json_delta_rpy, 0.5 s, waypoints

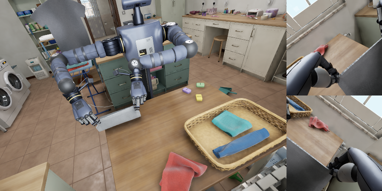R 487 -433 122, 9 16 -98, 97 19 12, 0, tips 16 47 124, 28 51 126, 6 44 123, -10 43 56, -22 42 51. L 483 -221 121, 9 -16 -98, -98 19 -11, 0, tips 11 -38 126, 19 -51 125, 6 -50 126, -10 -43 56, -22 -42 51. Base. Camera 1017 -300 584, -78 19 -59, 34 93 -15

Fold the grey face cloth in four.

{"right": {"position": {"x": -56.5, "y": -1.1, "z": -15.5}, "rotation": {"roll": 2.8, "pitch": -12.0, "yaw": -1.7}, "thumb": {"thumb_x": 2.0, "thumb_y": 23.4, "thumb_z": -11.8}, "index": {"index_x": -8.2, "index_y": -14.2, "index_z": -6.1}, "middle": {"middle_x": -1.6, "middle_y": -8.1, "middle_z": -5.4}, "ring": {"ring_x": -0.1, "ring_y": 0.3, "ring_z": -0.2}, "little": {"little_x": 0.3, "little_y": 0.0, "little_z": 0.0}}, "left": {"position": {"x": -55.5, "y": 0.6, "z": -15.5}, "rotation": {"roll": -2.7, "pitch": -11.8, "yaw": 2.0}, "thumb": {"thumb_x": 6.4, "thumb_y": -32.7, "thumb_z": -14.0}, "index": {"index_x": 0.1, "index_y": 14.9, "index_z": -5.6}, "middle": {"middle_x": -1.6, "middle_y": 13.9, "middle_z": -8.0}, "ring": {"ring_x": -0.4, "ring_y": 0.3, "ring_z": 0.2}, "little": {"little_x": 0.5, "little_y": 0.2, "little_z": 0.3}}}
